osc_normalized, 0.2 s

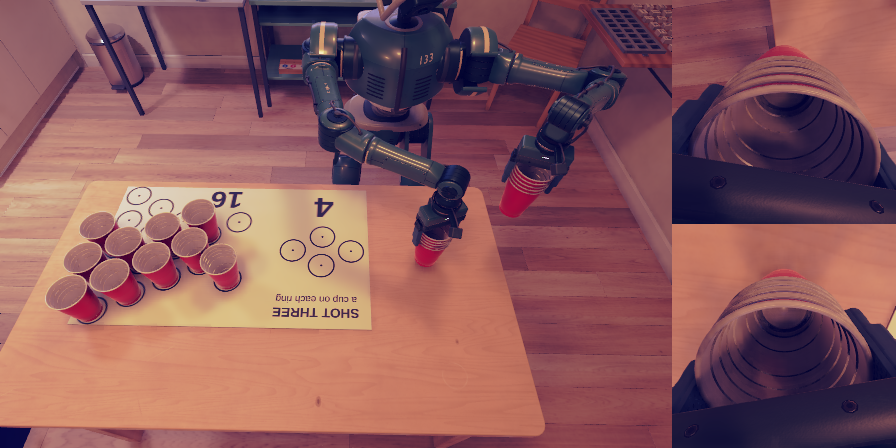R 494 101 140, 0 0 -100, 37 -93 0, 94. L 410 313 269, 0 0 -100, -31 -95 0, 93. Base. Camera 1070 -138 975, -58 -2 -81, -4 100 1

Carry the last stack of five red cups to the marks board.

[0.000, -0.005, 0.137, 0.000, 0.000, 0.000, -0.67, 0.000, 0.000, 0.000, 0.000, 0.000, 0.000, -0.67, 0.000, 0.000, 0.000]
